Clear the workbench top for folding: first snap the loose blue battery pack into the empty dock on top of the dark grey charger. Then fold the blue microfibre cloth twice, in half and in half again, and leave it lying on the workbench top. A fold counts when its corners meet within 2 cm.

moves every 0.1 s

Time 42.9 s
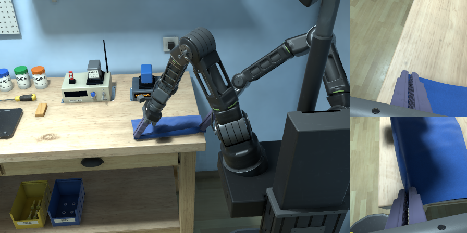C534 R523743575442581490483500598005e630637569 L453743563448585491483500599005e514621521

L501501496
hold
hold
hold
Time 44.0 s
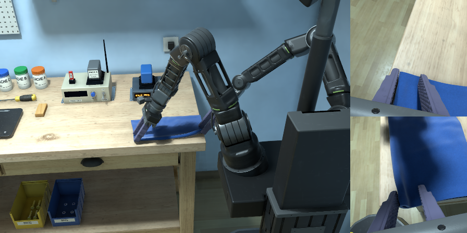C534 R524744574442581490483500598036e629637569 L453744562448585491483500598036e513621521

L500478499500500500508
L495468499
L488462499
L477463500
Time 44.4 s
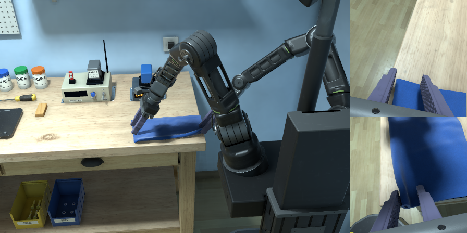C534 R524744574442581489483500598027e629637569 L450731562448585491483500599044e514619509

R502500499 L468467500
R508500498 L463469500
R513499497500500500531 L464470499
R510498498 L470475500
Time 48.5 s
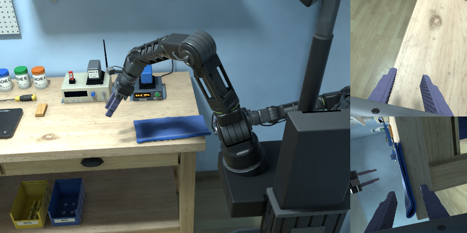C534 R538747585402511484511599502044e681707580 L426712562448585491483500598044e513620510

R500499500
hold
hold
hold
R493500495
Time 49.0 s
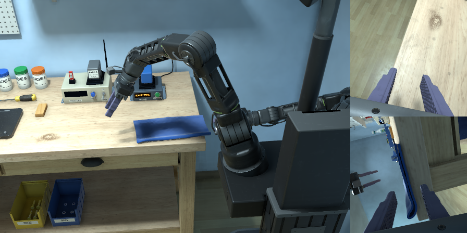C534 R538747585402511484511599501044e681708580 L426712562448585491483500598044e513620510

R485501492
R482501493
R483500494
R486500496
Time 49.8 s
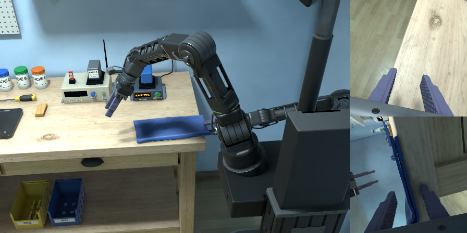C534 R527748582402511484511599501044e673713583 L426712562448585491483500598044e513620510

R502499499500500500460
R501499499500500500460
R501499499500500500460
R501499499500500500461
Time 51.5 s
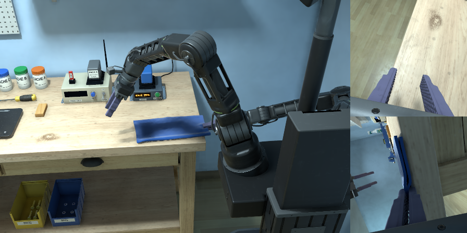C534 R526745582402515485515599501005e672708584 L427712562448585491483500598044e513620510

R471463496502499496500
R470468496502500490500
R467470495502500487500
R464472494502500485500
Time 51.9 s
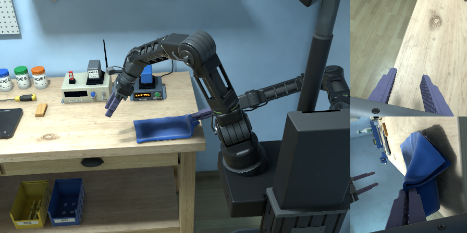C534 R513732580405525484525597503005e656685591 L426712562448585491483500598044e513620510

R464474494503500483500
R467476495503501484500
R472477496503501487500
R481482497502500491500
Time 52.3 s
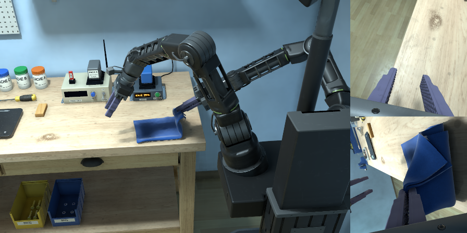C534 R496721578414549485548587507005e630649579 L426712562448585491483500598044e513620510

R490488498502500495500e474472472
R497495499e487487486
R500499499501500499500e495496495
R501500498500500499500
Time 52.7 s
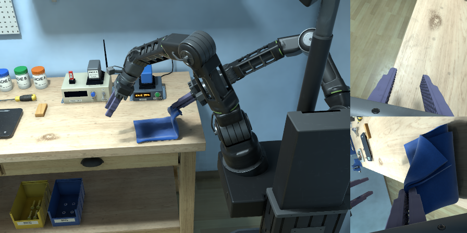C534 R493717578416553486552585508005e623641571 L426712562448585491483500598044e513619510

R501500498
hold
hold
hold
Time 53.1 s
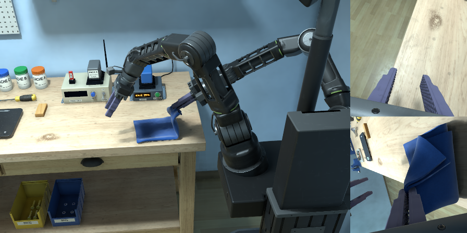C534 R493718578416553486552585508005e623641571 L426712562448585491483500598044e513620510

hold
hold
hold
hold
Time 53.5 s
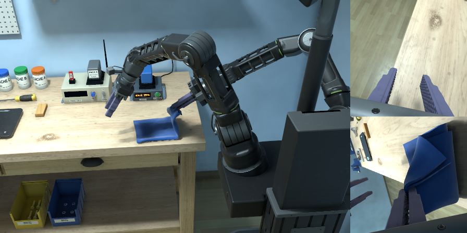C534 R493718578416553486552585508005e623641571 L426712562448585491483500598044e513620510

hold
hold
R492502498500500498500
R482506496501500496500
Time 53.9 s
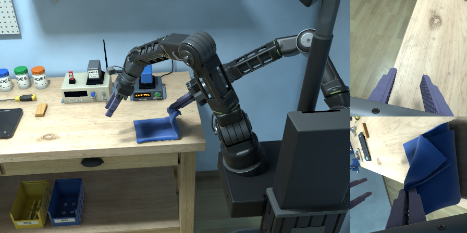C534 R492718577417554486553584508005e621641570 L426712562448585491483500598044e513620510

R472510495502500494500
R464513495502501492500
R460517494502501491500
R460520494502501492500
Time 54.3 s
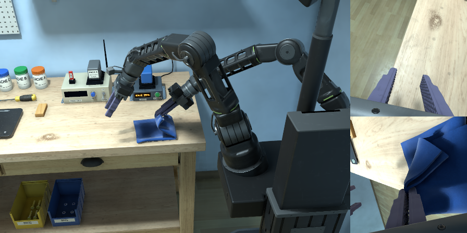C534 R476725575424563487562578509005e600644559 L426712562448585491483500598044e513620510

R463524494502501494500
R468527495501500495500
R474524496501500497500
R479519497501501499500
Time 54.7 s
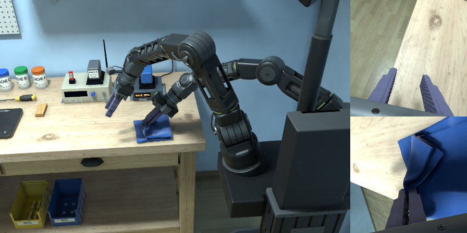C534 R460737573429570488569572511005e583659551 L426712562448585491483500598044e513620510

R485514497
R490510498
R495504499500500500500
R499501499
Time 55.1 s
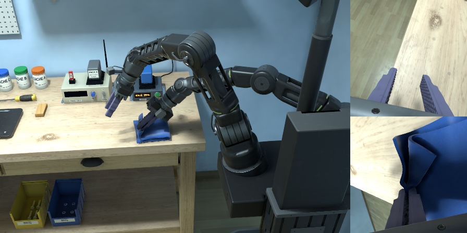C534 R456741572429570488569572511005e579667549 L426712562448585491483500598044e513620510

hold
hold
hold
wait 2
R499497499500500500523
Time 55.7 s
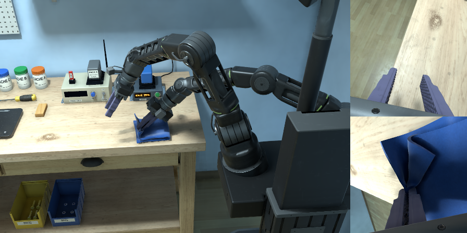C534 R456741572429570488569572511005e578668549 L426712562448585491483500598044e513620510

R497495498
R498495498
R499495499
hold
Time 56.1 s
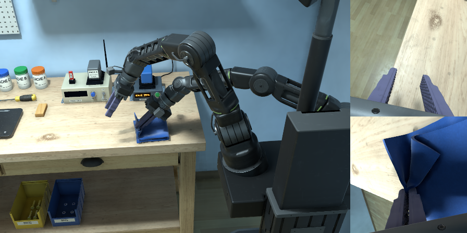C534 R454739572429570488569572510005e578669548 L426712562448585491483500598044e513620510

hold
R501499499
hold
hold
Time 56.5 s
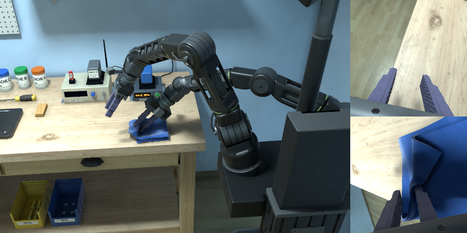C534 R454739572429570488569572510028e578669548 L426712562448585491483500598044e513620510

hold
hold
hold
R504488500
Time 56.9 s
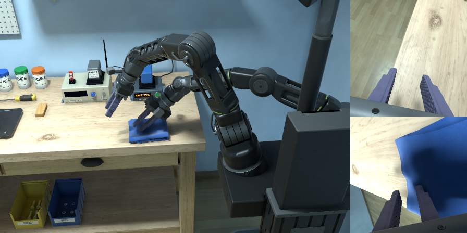C534 R454739572429570488569572511028e578669548 L426712562448585491483500598044e513620510

R509476501
R519468502
R529467503
R538467505
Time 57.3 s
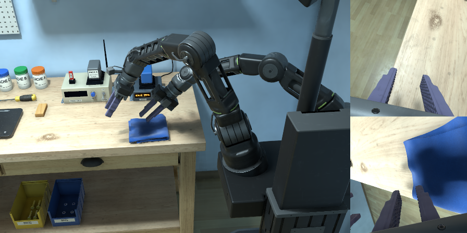C534 R461727573429569489569572511028e584655549 L426712562448585491483500598044e513620510

R542469505
R539472504
R532477503
R522484502
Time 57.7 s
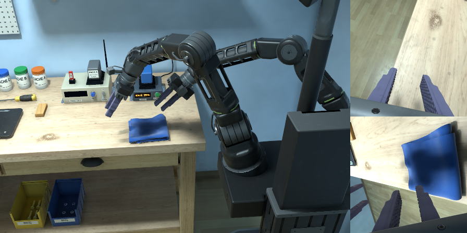C534 R478715576429569489568572510028e599639550 L426712562448585491483500598044e513620510

R513491501
hold
hold
R501499499
hold
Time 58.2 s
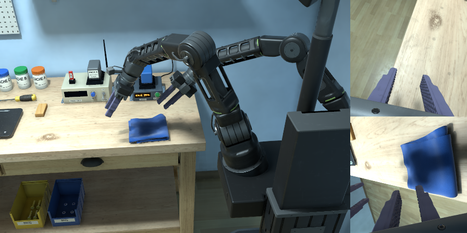C534 R480713576429570488569572510028e601636550 L426712562448585491483500598044e513620510

R503498499500500500504 L502499500500500500507
R510493499 L504504501501500497500
R519488499500500500510 L506511503501501494524
R530480499 L509519505502501490500
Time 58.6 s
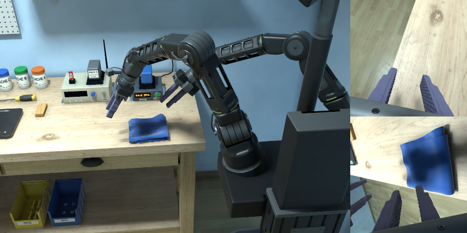C534 R485710576429570488569572510028e605633550 L427714563452587492483500599044e513620512

R538476498500500500515 L512525507502501486540
R538476498e530478489 L514528509503502484535
R533479498 L515529510503502484540
R522485498 L514530509503502484536
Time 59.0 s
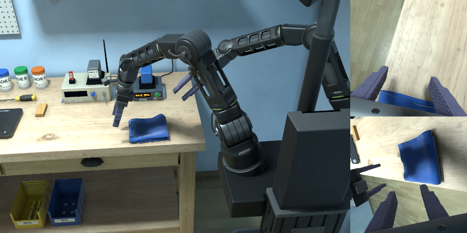C534 R498701576429569489569572510043e619624546 L432725567470595495485500599074e510623523

R514492499 L514530508503501484532
R507496499 L513528507502501487500
R503498499500500500504 L511526506502501491500
R501499499 L510525504502501494500
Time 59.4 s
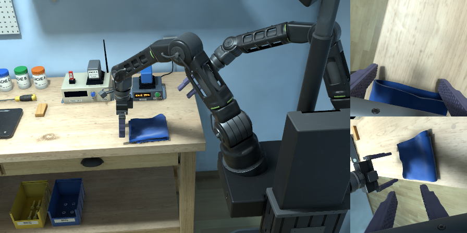C534 R503698576429570488569572510043e622622545 L437739570491600498487501599109e504629532

L508523503501500496500
L509516502
L510508502501499499500
L512503501
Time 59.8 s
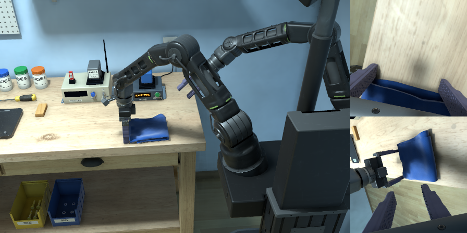C534 R503698576429570488569572510047e622622545 L441748572496600499487500599110e503632535

L512500500500498500500
L512498500
L513498500500498500500
R501499499500500500503 L512499500500498500500
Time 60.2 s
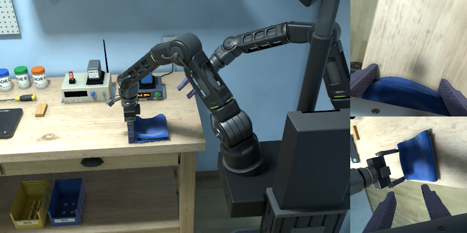C534 R503698576429570488569572510047e622622545 L447748573497600500484500599110e505630534

L510499500500498500500
L506499499
R501499499500500500497 L503499499
hold
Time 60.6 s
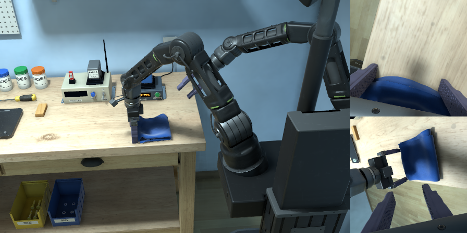C534 R503698576429570488569572510050e621622545 L449748573497600500482500598110e506629533

hold
hold
R502499499500500500505
hold
hold
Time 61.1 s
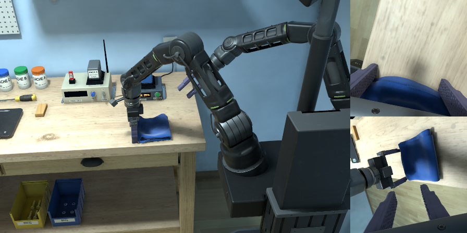C534 R503698576429570488569572510044e622622545 L449748573497600500482500598110e506629533

hold
R500501498502498500500
R498503497504497500503
R496505497506494501500
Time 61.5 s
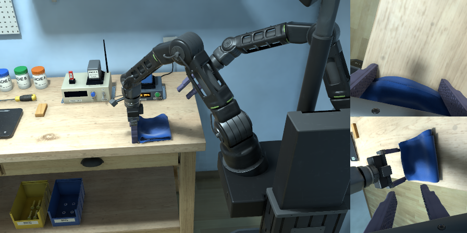C534 R502699575430570488568571516044e621623545 L449748573497600500482500598110e506629533

R494508495508491501497
R492511495510490500500
R491512493512488500492
R491513492513487500500
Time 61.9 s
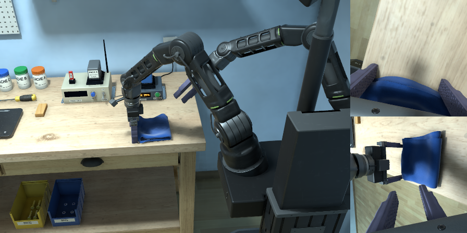C534 R498705573432572488564567538039e617625547 L449748573497600500482500598110e506629533

R491513493513487501500
R490512493513486501500
R491513494513487500497
R490513493513487500507
